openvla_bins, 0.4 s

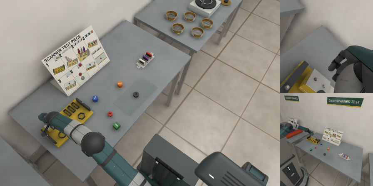R -551 190 1319, -5 53 85, -79 -54 29, 30, tips 16 16 107, 16 78 107, 6 44 74. Base. Camera 1301, 5 -53 -85

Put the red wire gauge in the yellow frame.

159 136 95 127 128 128 80 128 128 128 128 128 128 128 128 128 128 128 128
